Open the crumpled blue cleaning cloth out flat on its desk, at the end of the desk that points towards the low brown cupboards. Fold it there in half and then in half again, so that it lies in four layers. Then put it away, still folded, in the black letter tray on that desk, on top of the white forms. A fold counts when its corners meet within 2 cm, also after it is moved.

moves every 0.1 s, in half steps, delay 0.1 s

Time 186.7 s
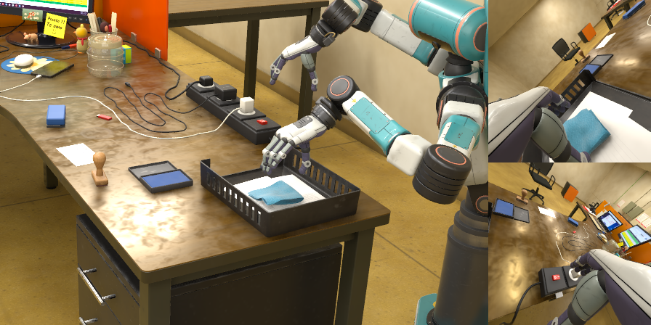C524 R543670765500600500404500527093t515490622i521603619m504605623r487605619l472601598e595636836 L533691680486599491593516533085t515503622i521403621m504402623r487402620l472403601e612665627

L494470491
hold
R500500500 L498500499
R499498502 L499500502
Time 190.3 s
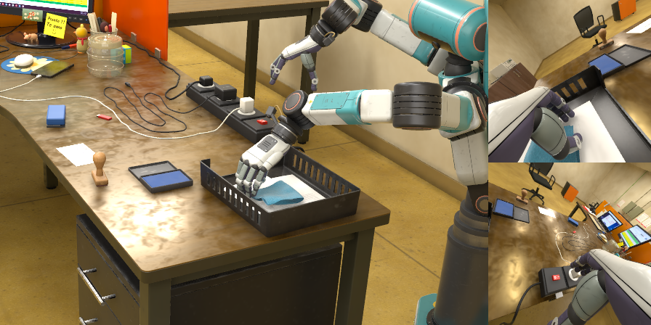C524 R543670765500600500404500527093t515490622i521603619m504605623r487605619l472601598e595636836 L515707682486599505574508567031t515475622i521429623m504429623r487429619l472426608e597637640

L503500499t500501500
hold
hold
L499500502
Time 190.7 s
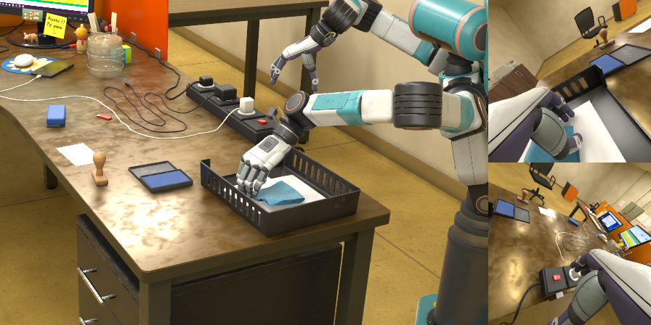C524 R544670765500600500404500527093t515490622i521603619m504605623r487605619l472601598e595636836 L516707681485599504574508567031t515475622i521429623m504429623r487429619l472426608e597637640

Lm500501500r500501500
Lm499503501r499503501
Lr499503501
R502500497 Lm500503501r499503501
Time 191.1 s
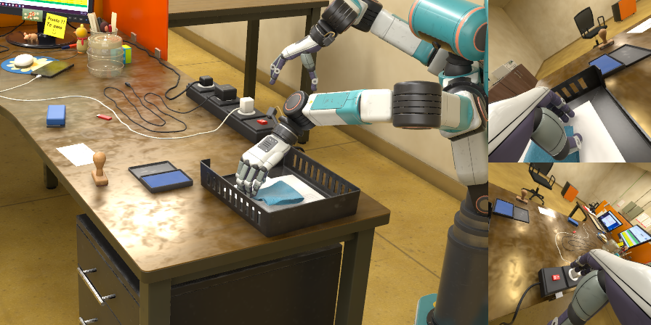C524 R543670765500600500404500527093t515490622i521603619m504605623r487605619l472601598e595636836 L515707681485599504574508566031t515476622i521429623m503430624r487430620l472426608e597637640

Lm500505500r500504500
Lm501506499r500505500
R500498500 Lm500506499r500505499
Lm500506498r500505499
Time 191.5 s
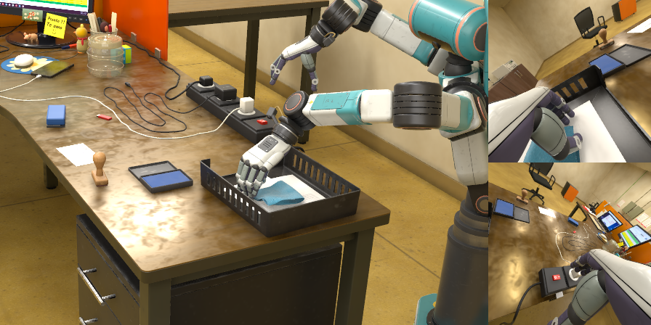C524 R543670765500600500404500527093t515490622i521603619m504605623r487605619l472601598e595636836 L515707681485599504574508566028t515476622i521429623m504436624r486435620l472426608e597637640

Lm500506498r501506499
Lm501506498
Lm501505499r501505499
Lm500505499r501505499
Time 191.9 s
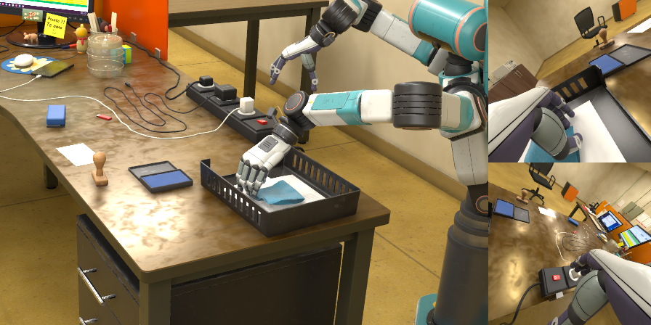C524 R543670765500600500404500527093t515490622i521603619m504605623r487605619l472601598e595636836 L515708681485599504574508567024t516475622i521429623m504444621r487442619l472426608e597637640

Lm500505499r501505499
Lm500505498r500505499
Lr500503499
hold
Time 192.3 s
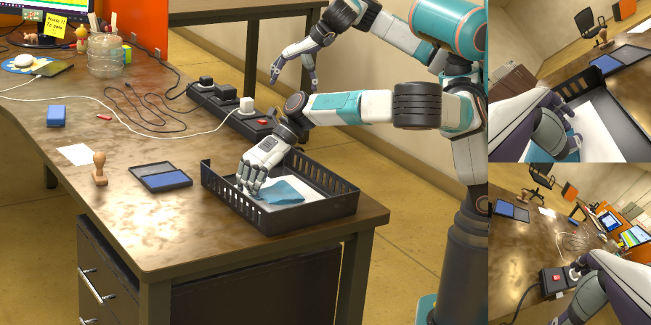C524 R543670765500600500404500527093t515490622i521603619m504605623r487605619l472601598e595636836 L515708681485599504574508567021t516475622i521429623m504449620r488447618l472426608e597637640

hold
L500486500
L498474499500498500500
L500478500497486493500
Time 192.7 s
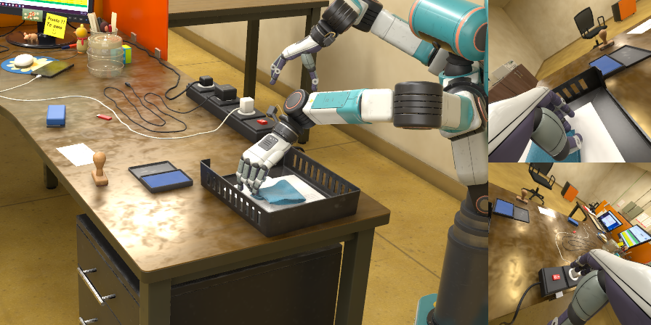C524 R544670765500600500404500527093t515490622i521603619m504605623r487605619l472601598e596636836 L515706681485599504574508566021t515476622i521429623m504450619r488448617l472426608e597637640

R500500500 L504490498494474487500
L504494500494470484500
L504496500497480491500
hold
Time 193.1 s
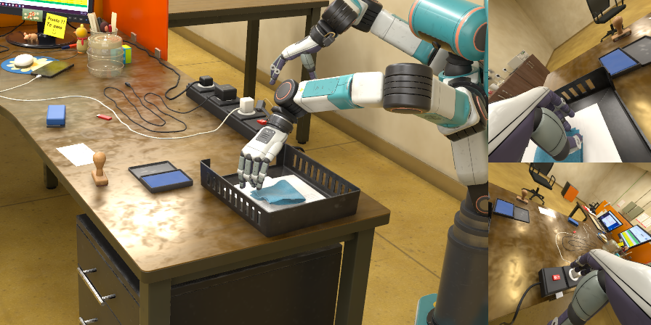C524 R543670765500600500404500527093t515490622i521603619m504605623r487605619l472601598e595636836 L516703681494600499562505578021t515476622i521429623m504450619r488448617l472426608e593631647

hold
R502498501
L500498500500500500500
R501498498 L502498501499496497500
L502498501497490493500
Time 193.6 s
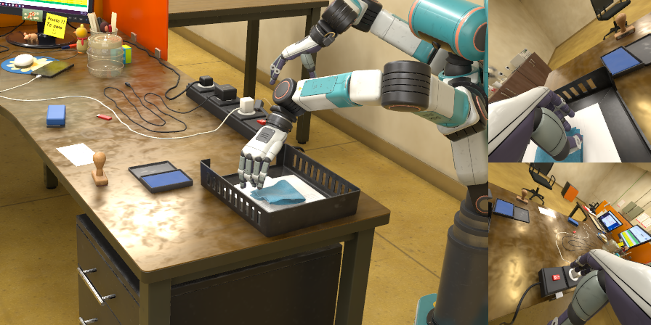C524 R543670765500600500404500527093t515490622i521603619m504605623r487605619l472601598e595636836 L516703681494600499561505579021t515476622i521429623m504450619r488448617l472426608e592630648

R500500500 L503496502495482490500
L504494500494474487500
L506496502494470484500
L506496502495468482500
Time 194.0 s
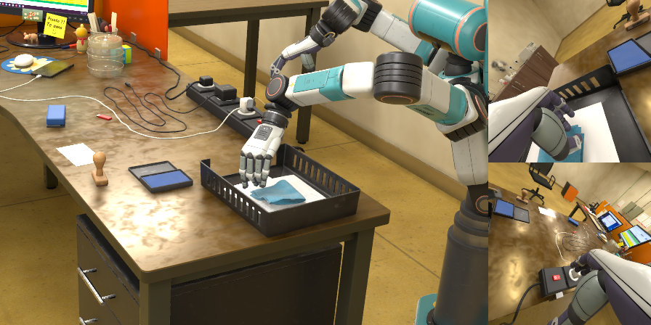C524 R543670765500600500404500527093t515490622i521603619m504605623r487605619l472601598e595636836 L517703681502600495550503586021t515476622i521429623m504450619r488448617l472426608e587627654

L506496502495470482500
L506496502494470484500
L504496500495478490500
hold
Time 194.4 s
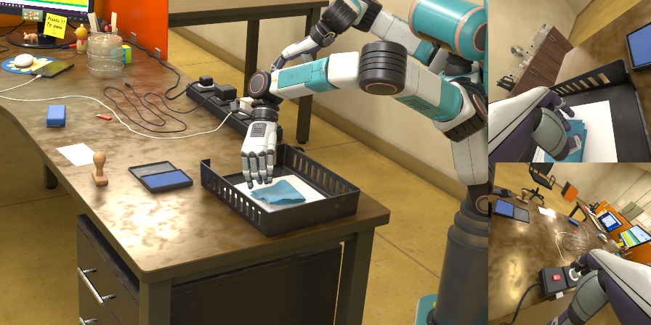C524 R543670765500600500404500527093t515490622i521603619m504605623r487605619l472601598e595636836 L519702681517598493527502596021t515476622i521429623m504450619r488448617l472426608e580625665

hold
L504498498500500500500
L500500500t500498500i500502500m500496502r500495502l501498500
L499500502t500495500i500503500m500496500r501497500l501493499
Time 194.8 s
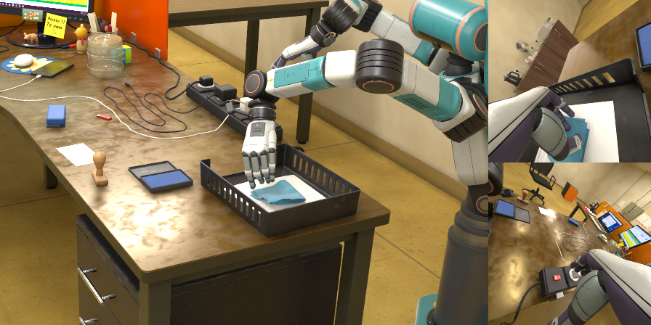C524 R543670765500600500404500527093t515490622i521603619m504605623r487605619l472601598e595636836 L520702681518598493525502597021t515476622i521429623m504450619r488448617l472426608e580625665

Li500503500r501496500l501493499
Li500503500m500495501r501492502l502494499
L500500500m500494502l501495499
Lm500493503r500492502l501495499
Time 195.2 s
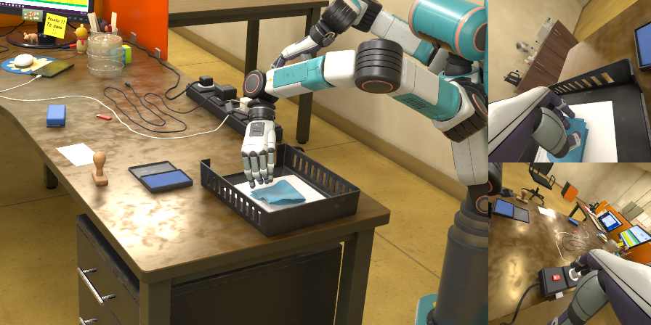C524 R543670765500600500404500527093t515490622i521603619m504605623r487605619l472601598e595636836 L519702681518598493525502597017t515472622i521432623m504446620r489443618l473420607e580625665

Lm500494502r500492502l500495499
Lm500494501r500492502l499495499
Lm500495501r500492501l499495499
Lm500494501r500494501l499496499
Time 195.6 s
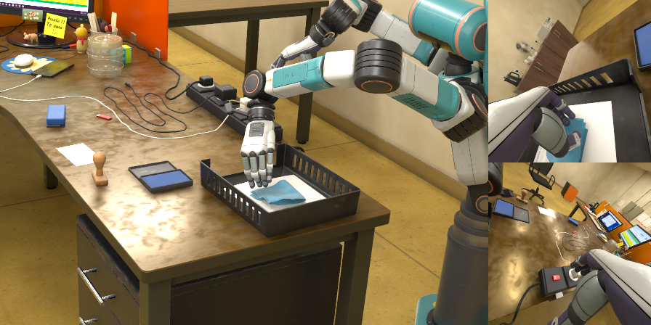C524 R543670765500600500404500527093t515490622i521603619m504605623r487605619l472601598e595636836 L519702681518598493525502597021t515471622i521434623m504437623r489431622l474413605e579625665

Lm500494501r500495500l499496498
Lm500494501r500494500l499496498
Lm500494501l499496498
Lm500494500r499495500l499497499
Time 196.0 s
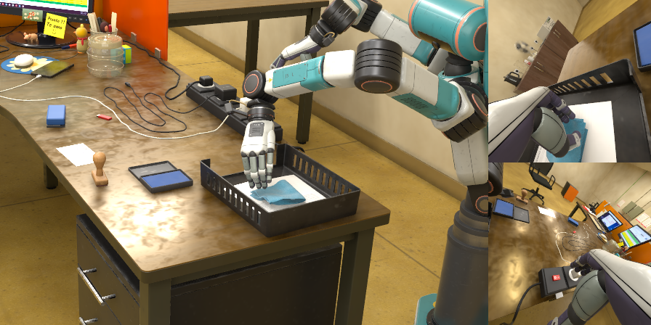C524 R543670765500600500404500527093t515490622i521603619m504605623r487605619l472601598e595636836 L519702681518598493525502597024t515471622i521434623m504431624r489425622l473409603e579625665

Lm500494500r499494500l500498499
Lm500494500l500501500
L504498493m500494500r500495499l500499500
Lm500494500r500495499
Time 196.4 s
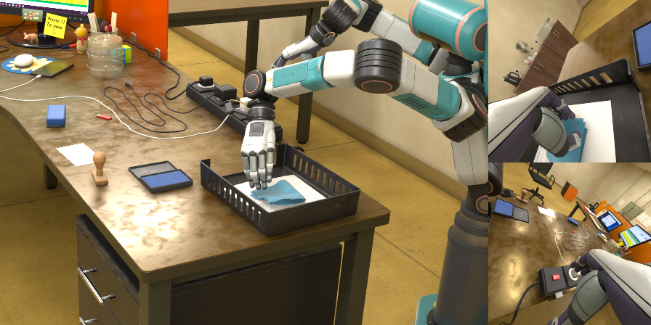C524 R543670765500600500404500527093t515490622i521603619m504605623r487605619l472601598e596636836 L519702682518598493525502597028t515471622i521434623m504423624r488418622l472406602e579625665

Lm500494500r500495499l501501501
Lm500494500r500494499l501500500
Lm500494500r500494499
L500502500500502500500m500494500r500494499l500499500
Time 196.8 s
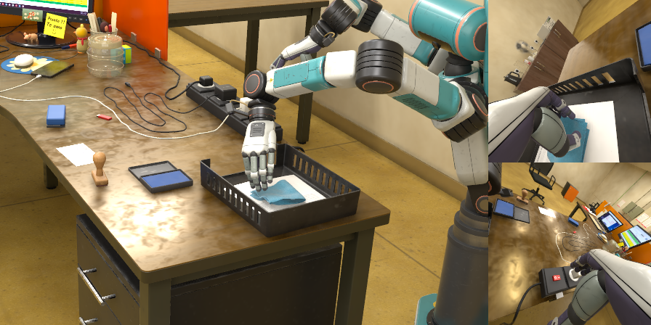C524 R543670765500600500404500527093t515490622i521603619m504605623r487605619l472601598e595636836 L519702681518598493525502597031t515471622i521434623m504416624r488412621l472406602e580625664

L498512506497506501500m500494499r499494499
L496522509496508500500m500495499
L497522505m500495499
L499516502m500496499
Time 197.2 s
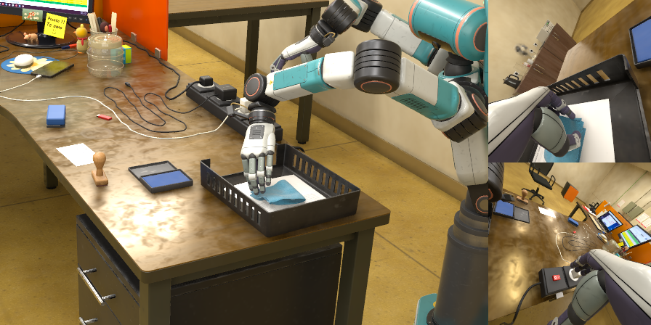C524 R543670765500600500404500527093t515490622i521603619m504605623r487605619l472601598e595636836 L519705682518598491528504596035t515471622i521434623m504409623r487405620l472406602e579626666

L500510500m500497500
hold
L501500498t501500500
L503498499t501499500
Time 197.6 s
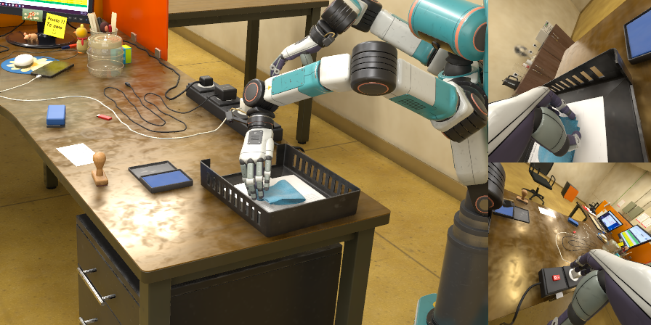C524 R543670765500600500404500527093t515490622i521603619m504605623r487605619l472601598e595636836 L518708682518598490529504596037t515471622i521434623m504405623r487404620l472406602e578627666

hold
L499500502
L499500502
Lt500500499
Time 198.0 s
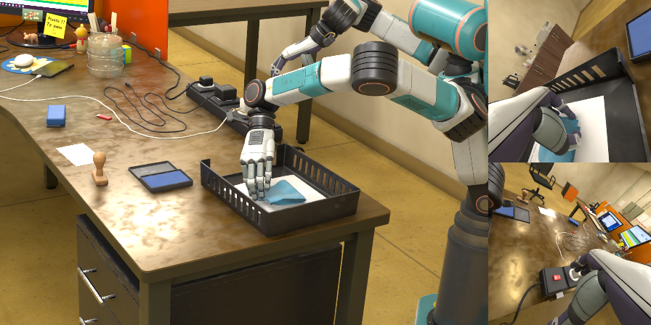C524 R543670765500600500404500527093t515490622i521603619m504605623r487605619l472601598e595636836 L519708681518598490529504596036t516470622i521434623m504405623r487404620l472406602e578627666

Lt500502500
Lt500503500
L503500499t500499499
Lt500499499
hold
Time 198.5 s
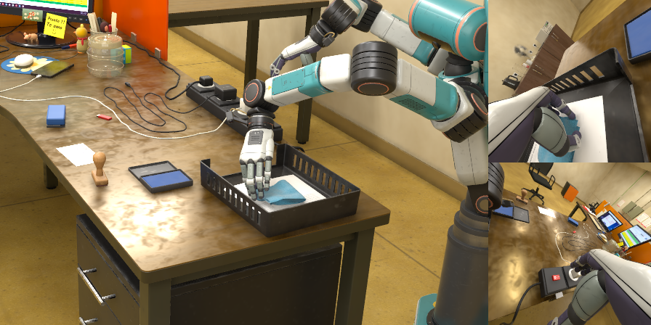C524 R543670765500600500404500527093t515490622i521603619m504605623r487605619l472601598e595636836 L519708682518598490529504596037t516471621i521434623m504405623r487404620l472406602e578627666

hold
L501498498
L500498500i500503500
hold
Li500503500
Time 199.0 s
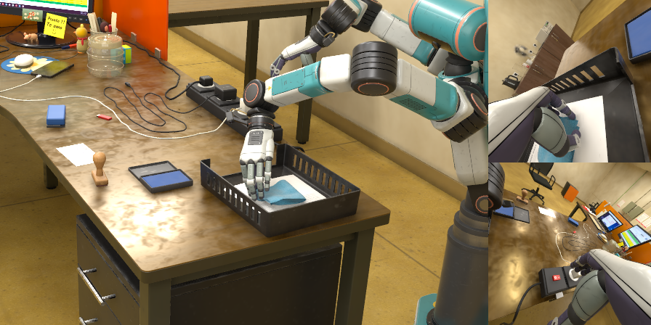C524 R543670765500600500404500527093t515490622i521603619m504605623r487605619l472601598e595636836 L518708682518598490529504596035t516470620i521435623m504405623r487404620l472406602e578627666

R502498501 Li500504500
Li500505499
L501500498i500506499
hold
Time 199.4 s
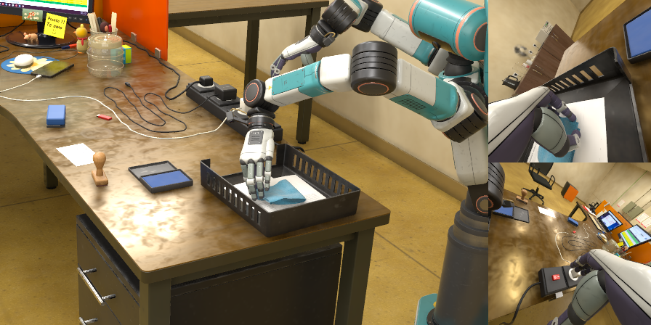C524 R543670765500600500404500527093t515490622i521603619m504605623r487605619l472601598e596636836 L519708682518598490529504596033t516470620i521440622m504405623r487404620l472406602e578627666

hold
hold
hold
hold
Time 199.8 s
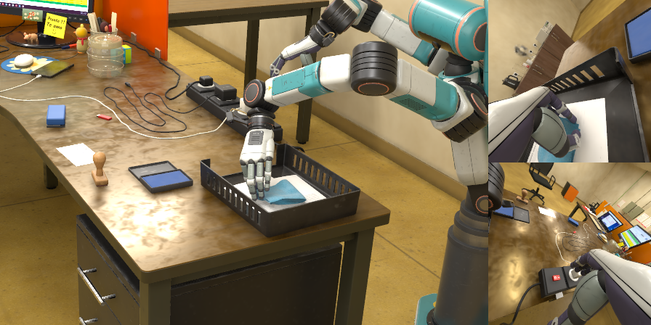C524 R543670765500600500404500527093t515490622i521603619m504605623r487605619l472601598e595636836 L519708682518598490529504596031t516470620i521443622m504405623r487404620l472406602e578627666

L501500503
L500500504
L500498504
hold
hold
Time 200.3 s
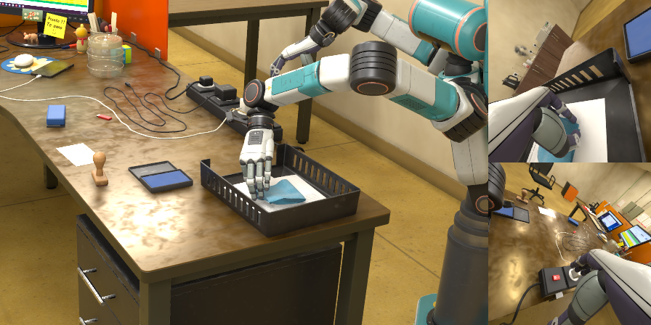C524 R543670765500600500404500527093t515490622i521603619m504605623r487605619l472601598e595636836 L519708682518598490529504596031t516470620i521443622m504405623r487404620l472406602e577627667

L500502500494502501500
L501502503492502502500e493508503
L502502501494502501500
Lt501500500
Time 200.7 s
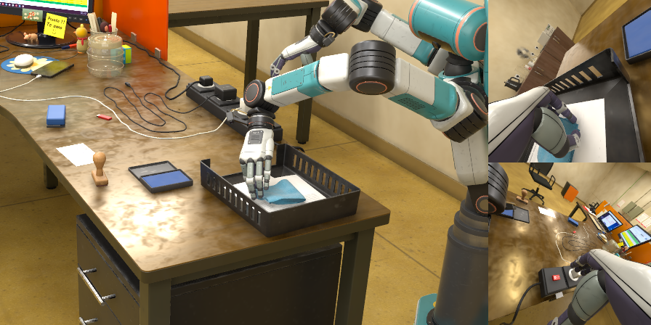C524 R543670765500600500404500527093t515490622i521603619m504605623r487605619l472601598e595636836 L518708683517598487530508595031t515470620i521443622m504405623r487404620l472406602e577627667

hold
hold
L501502498503498499500
L502504497507498500500
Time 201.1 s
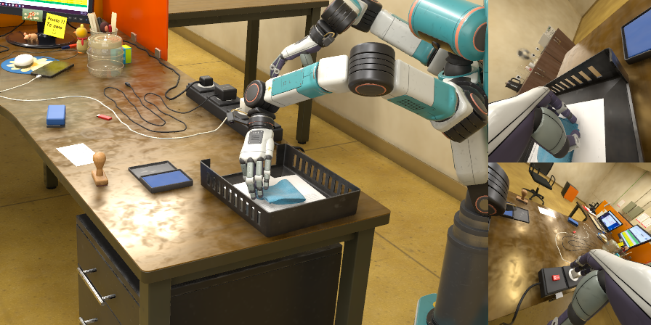C524 R543670765500600500404500527093t515490622i521603619m504605623r487605619l472601598e595636836 L518708683517598486530508595031t515470620i521443622m504405623r487404620l472406602e577628667

L501504498506498499500
hold
hold
hold
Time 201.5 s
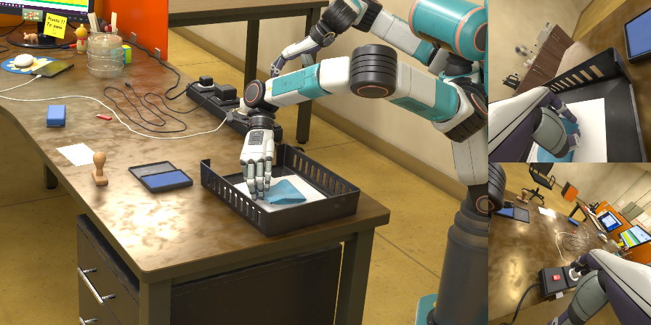C524 R543670765500600500404500527093t515490622i521603619m504605623r487605619l472601598e595636836 L519708682518598490529505596031t516469620i521443622m504405623r487404620l472406602e577628666

L499502502t502491499
Lt502489499
hold
L504502498t501494499
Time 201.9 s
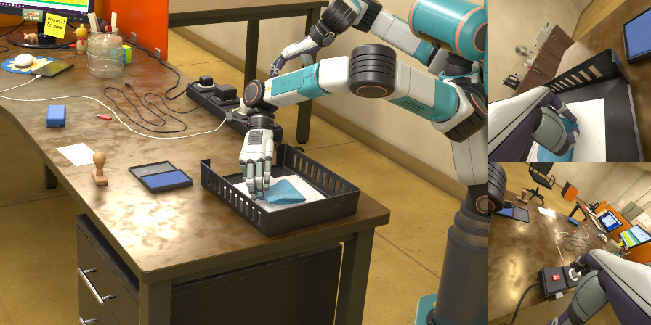C524 R543670765500600500404500527093t515490622i521603619m504605623r487605619l472601598e595636836 L518708683518598490529505596025t516464619i521443622m504405623r487404620l472406602e577628666

hold
hold
hold
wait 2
L501494498
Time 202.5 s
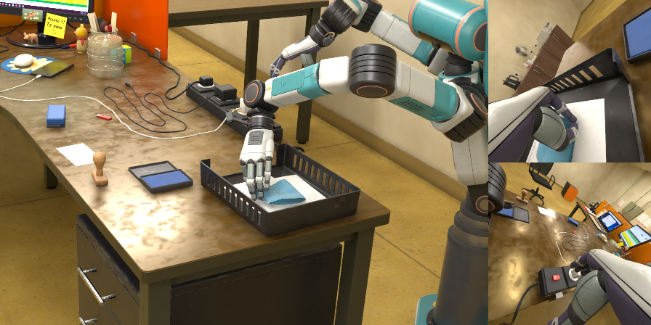C524 R543670765500600500404500527093t515490622i521603619m504605623r487605619l472601598e595636836 L518708682518598490529505596020t517458619i521443622m504405623r487404620l472406602e577628666

L501490498
L500490500
hold
L502498501
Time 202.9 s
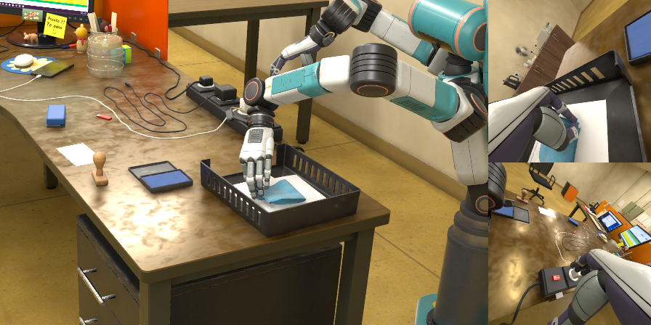C524 R543670765500600500404500527093t515490622i521603619m504605623r487605619l472601598e595636836 L518707682518598490529505596019t517458618i521443622m504405623r487404620l472406602e577628666

R503498499 L503498499
hold
hold
L499500497
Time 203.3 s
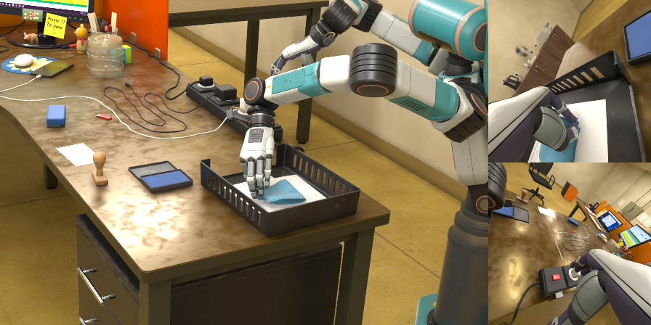C524 R543670765500600500404500527093t515490622i521603619m504605623r487605619l472601598e596636836 L519707682518598490529505596019t517458618i521443622m504405623r487404620l472406602e577628666

L499500494
L499500497
hold
L501498503
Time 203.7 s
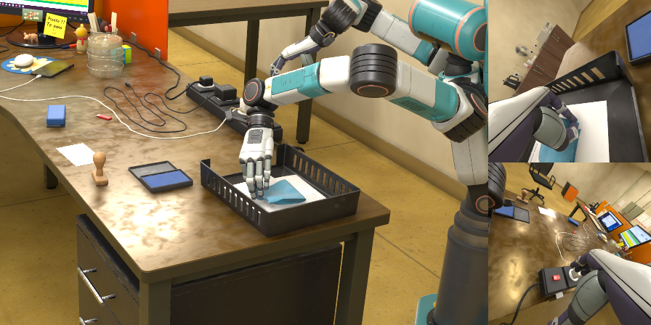C524 R543670765500600500404500527093t515490622i521603619m504605623r487605619l472601598e595636836 L518707682518598490528505596019t517458618i521443622m504405623r487404620l472406602e577628666

hold
L502490501t498521504i500484502m500521500r500521500l500517505
L502472501i500484502
L506460494502510501500i500485501
L514458485501524506500i500494499l500506501
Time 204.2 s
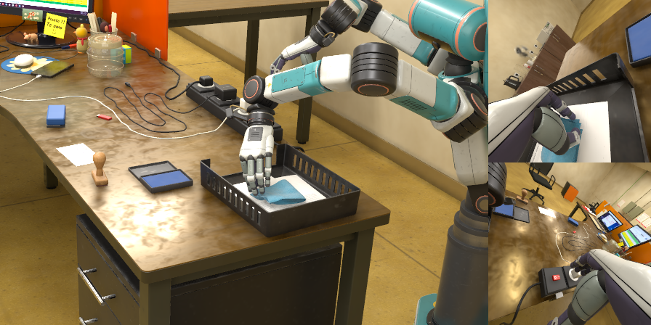C524 R543670765500600500404500527093t515490622i521603619m504605623r487605619l472601598e595636836 L518703682518598490529505595034t516475622i521429624m504422623r487422620l472420607e580626664

L524464475503532509500
L530470469505536508500i500499499
L533478460505536508500
L537486450506534509500l501501500
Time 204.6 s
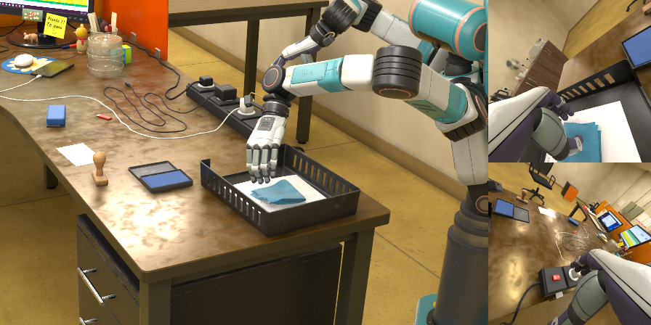C524 R543670765500600500404500527093t515490622i521603619m504605623r487605619l472601598e595636836 L522697677511599489549505587038t515479622i521426623m504425623r487425620l472424607e590625653

L537492450507532507500
L530496457506528506500
L528496461506524506500e558628433
L523494467504522505500e538678448
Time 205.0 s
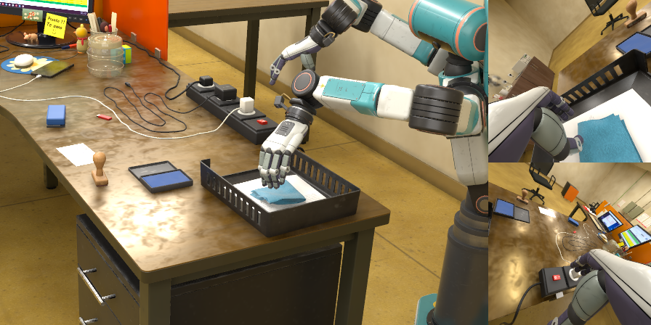C524 R543670765500600500404500527093t515490622i521603619m504605623r487605619l472601598e595636836 L529694667502600492568504573038t515479622i521426623m504425623r487425620l473424607e607640633

L517496478502520504500e510694480
L515498481503516502500e502664504
L519498474503514502500
L520498473502512501500
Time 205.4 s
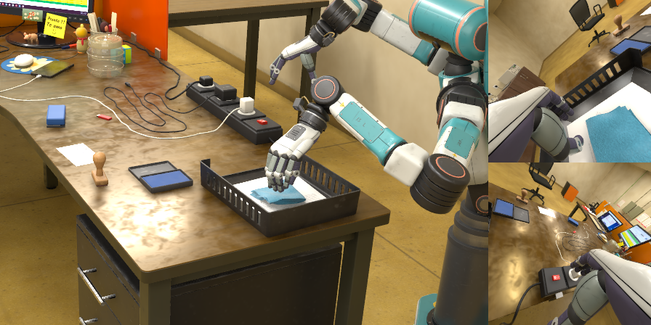C524 R543670766500600500404500527093t515490622i521603619m504605623r487605619l472601598e595636836 L534694661497600497579504561038t515479622i521426623m504425623r487425620l473424607e612684628

L512498482501506503500
L507498493
hold
hold
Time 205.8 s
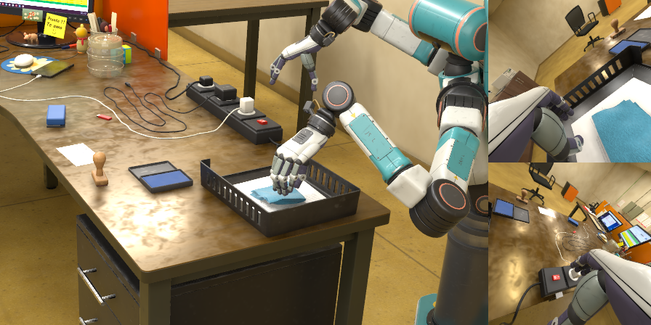C524 R543670765500600500404500527093t515490622i521603619m504605623r487605619l472601598e595636836 L536693657495600497582505557038t515479622i521426623m504425623r487425620l473424607e614690629

L500500500
hold
hold
L501498503
hold
